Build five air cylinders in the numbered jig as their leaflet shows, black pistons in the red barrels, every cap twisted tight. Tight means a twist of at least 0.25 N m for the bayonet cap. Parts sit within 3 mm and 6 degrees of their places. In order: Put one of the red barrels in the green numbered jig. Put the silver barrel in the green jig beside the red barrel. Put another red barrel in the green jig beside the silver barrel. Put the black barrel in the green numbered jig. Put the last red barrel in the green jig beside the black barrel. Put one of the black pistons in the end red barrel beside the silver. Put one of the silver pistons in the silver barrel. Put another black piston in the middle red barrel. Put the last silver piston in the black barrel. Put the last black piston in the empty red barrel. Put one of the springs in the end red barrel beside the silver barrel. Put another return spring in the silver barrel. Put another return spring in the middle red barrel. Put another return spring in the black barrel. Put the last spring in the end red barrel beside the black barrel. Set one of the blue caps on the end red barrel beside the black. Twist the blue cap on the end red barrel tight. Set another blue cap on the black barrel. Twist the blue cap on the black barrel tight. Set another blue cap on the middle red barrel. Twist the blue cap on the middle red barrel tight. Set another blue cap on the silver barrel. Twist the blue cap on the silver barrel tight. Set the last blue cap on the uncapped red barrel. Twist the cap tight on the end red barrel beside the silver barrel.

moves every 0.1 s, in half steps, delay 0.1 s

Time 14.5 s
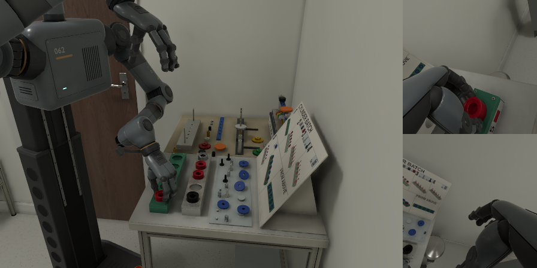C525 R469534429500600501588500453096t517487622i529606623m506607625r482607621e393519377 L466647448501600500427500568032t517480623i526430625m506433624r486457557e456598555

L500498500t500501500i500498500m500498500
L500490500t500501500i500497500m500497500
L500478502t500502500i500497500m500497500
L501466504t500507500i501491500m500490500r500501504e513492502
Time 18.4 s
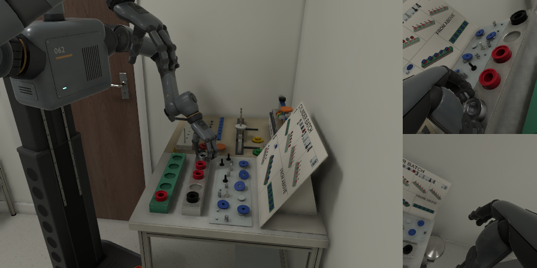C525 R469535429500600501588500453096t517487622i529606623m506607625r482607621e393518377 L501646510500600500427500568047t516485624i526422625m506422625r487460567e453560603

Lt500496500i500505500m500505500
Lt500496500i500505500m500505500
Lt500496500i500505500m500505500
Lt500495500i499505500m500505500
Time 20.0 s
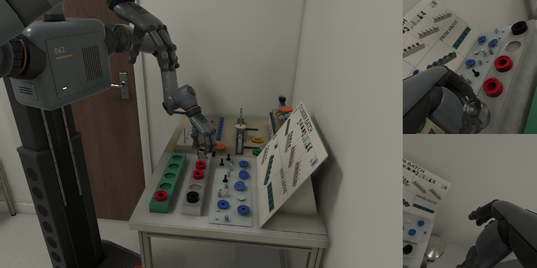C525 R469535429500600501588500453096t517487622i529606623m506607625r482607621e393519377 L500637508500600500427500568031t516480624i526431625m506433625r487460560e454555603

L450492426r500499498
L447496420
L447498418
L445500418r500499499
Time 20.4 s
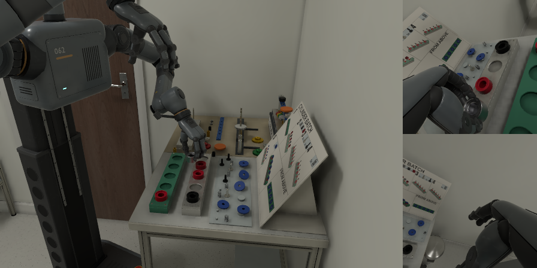C525 R469534429500600501588500453096t517487622i529606623m506607625r482607621e393519377 L489636491500600500427500568031t516480624i526431625m506433625r487459557e456567597

L445500420e509568435
L447500422e510560431
L453500429
L459504440
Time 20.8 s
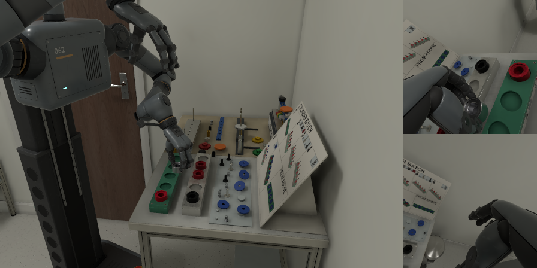C525 R469535429500600500588500453096t517487622i529606623m506607625r482607621e393518377 L477636474500600500427500568031t516480624i526431625m506433625r487458557e458583583

L470512457
L481516471
L490512488
L497504496
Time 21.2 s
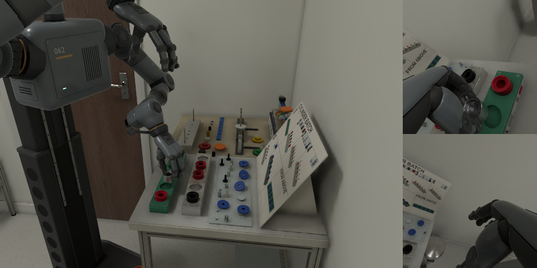C525 R469535428500600501588500453096t517487622i529606623m506607625r482607621e393519377 L471639465500600500427500568031t516480624i526431625m506433625r487458557e457590573

hold
hold
L490510500
L479520498
L484522499
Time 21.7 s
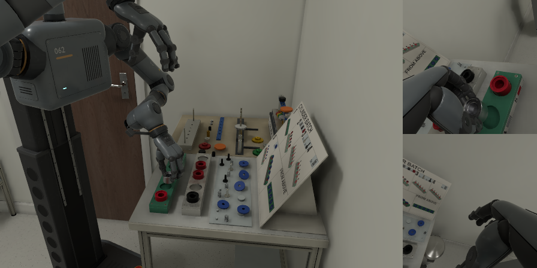C525 R469535429500600501588500453096t517487622i529606623m506607625r482607621e393519377 L471640465500600500427500568031t516480624i526431625m506433625r487458557e456591573

L494518499
L500514500
L500514500
L500514500
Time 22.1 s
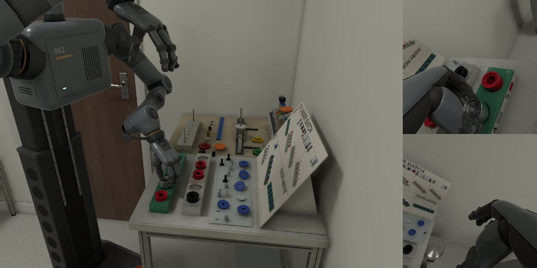C525 R469534428500600501588500453096t517487622i529606623m506607625r482607621e393519377 L468644465500600500427500568031t516480624i526431625m506433625r487458557e454593572

L500514500
L500510500
hold
hold
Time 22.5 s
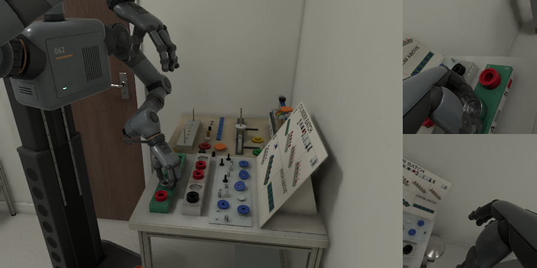C525 R469535428500600501588500453096t517487622i529606623m506607625r482607621e393519377 L468647465500600500427500568031t516480624i526431625m506433625r487458557e454593572

hold
Lt501491499i500505499m500504499
L500498500t500499500i500500501m500501500e506496501
Lt500501500i500499500m500499500
L500496500t500501500i500499500m500498500
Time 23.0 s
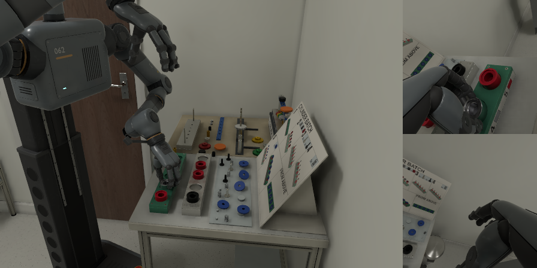C525 R469535428500600501588500453096t517487622i529606623m506607625r482607621e393519377 L468646465500600500427500568034t516481624i526430625m506432625r487458557e454593572

L500488500t500502500i500498500m500498500
L500478502t500502500i500497500m500497500
L502468502t501507500i501492500m500490500r500501504
L509462504t501508500i501489500m500487500r500501505
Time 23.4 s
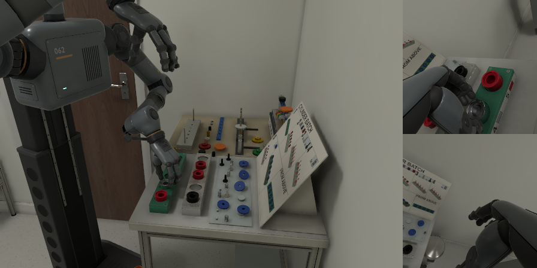C525 R469535428500600501588500453096t517487622i529606623m506607625r482607621e393519377 L468643465500600500427500568039t516483624i526427625m506429625r487458557e455592572

L531466513t501505500r500501505
L553478523r500501506
L571488532e524460532
L582496538
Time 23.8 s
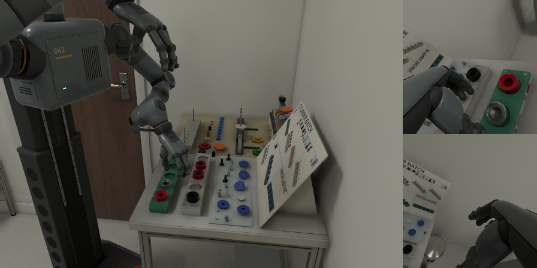C525 R469535428500600501588500453096t517487622i529606623m506607625r482607621e393519377 L475637467500600500427500568056t517489624i527417625m506417625r487460563e458589575

L580498537500500502500r500500502
L566498529
L551498521
L538500518
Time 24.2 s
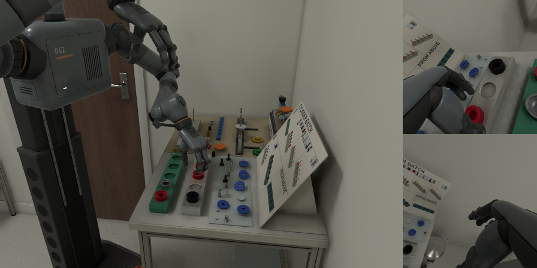C525 R469535429500600501588500453096t517487622i529606623m506607625r482607621e393519377 L493637476499600500427499568056t517490624i527417625m506417625r487460567e462580582

L520500511
hold
hold
hold
L498518498
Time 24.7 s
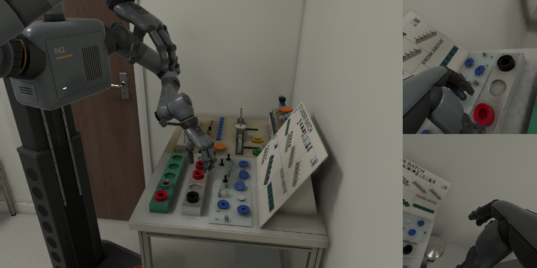C525 R469535429500600501588500453096t517487622i529606623m506607625r482607621e393519377 L497637477499600500427499568056t517490624i527417625m506417625r487460567e463578583

L498536498
L500536500
L500526500
L500518500
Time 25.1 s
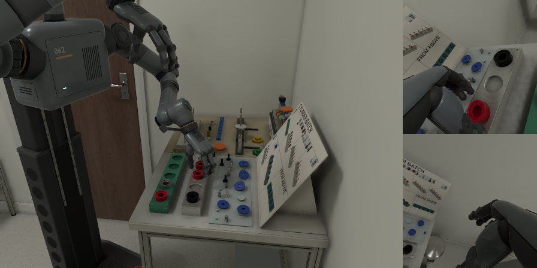C525 R469535428500600501588500453096t517487622i529606623m506607625r482607621e393519377 L497642477499600500427499568056t517490624i527417625m506417625r487460567e462580582

L500514500
hold
hold
L500500500
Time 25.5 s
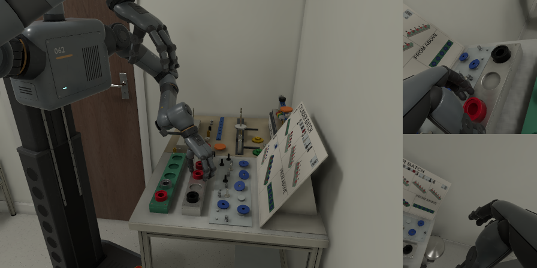C525 R469535429500600501588500453096t517487622i529606623m506607625r482607621e393519377 L497646477499600500427499568056t517490624i527417625m506417625r487460567e461582582

hold
Lt500498500i500502500m500503500
Lt500496500i500504500m500505500
Lm500506500
Lt500496500i500505500m500506500
Lt500496500i500505500m500506500
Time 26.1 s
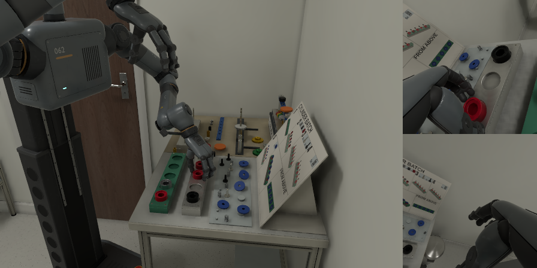C525 R469535429500600501588500453096t517487622i529606623m506607625r482607621e393519377 L497646477499600500427500568049t517486624i527420625m506422625r487460567e461582582

Lt500496499i499506499m500501499
Lt500496499i499507499
Lt500496500i499506500m500500499
Lt500496500i500504500
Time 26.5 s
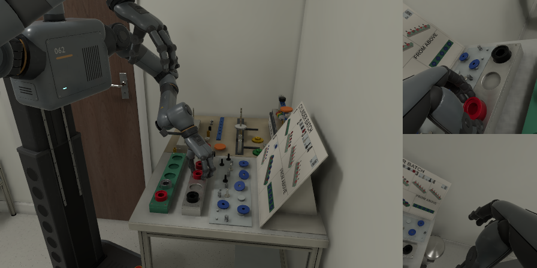C525 R469535428500600501588500453096t517487622i529606623m506607625r482607621e393519377 L497646477499600500427499568039t517482623i526428624m506424624r487460567e461582582

Lt500501500i500499500
Lt500495499i500503499m500503499r500500499
Lt501489498i500506499m500506499r500500497
L500498500t501485497i499508498m500507498
L500488500m500505499r500500497
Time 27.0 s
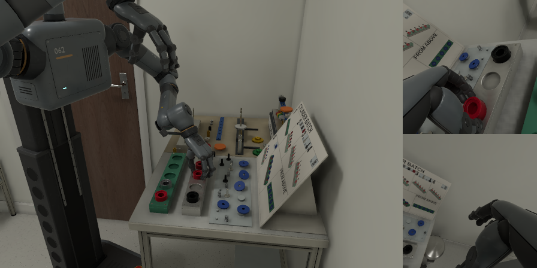C525 R469535428500600501588500453096t517487622i529606623m506607625r482607621e393519377 L497646477499600500427499568035t517479623i526429625m506426624r487460566e461582582

L498476500t502486497i499510498m500505499r500500497e509488504
L492462501i499511498r500500497e510482508
L480456504r500500497e504484513
L452466507r500500497e491492518
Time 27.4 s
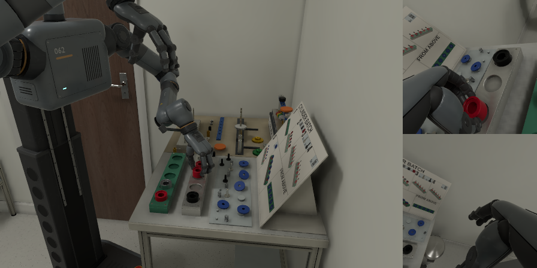C525 R469535429500600501588500453096t517487622i529606623m506607625r482607621e393519377 L496642477499600500427499568032t516478623i526429625m506430623r487460562e462579583

L425484513e476502523
L419494514r500499498e469510522
L427502513e469512518
L445512510500500500500e473512511
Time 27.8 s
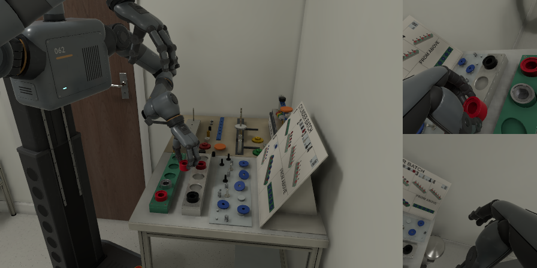C525 R469535429500600501588500453096t517487622i529606623m506607625r482607621e393519377 L482636480500600500427500568032t516478623i526429625m506430623r487460559e458579587

L465518506m500503500r500499499e481510505
L482514501
hold
L500502500r500499499
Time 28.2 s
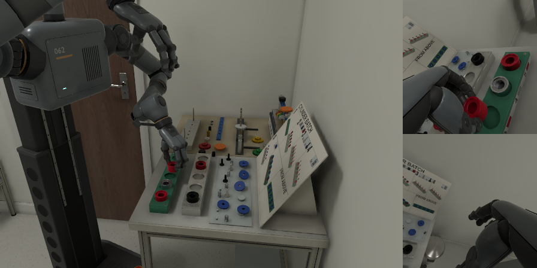C525 R469535429500600501588500453096t517487622i529606623m506607625r482607621e393519377 L474639481500600500427500568032t516478623i526429625m506430624r487458557e453582589

hold
L498502500
L488510500
L478520502
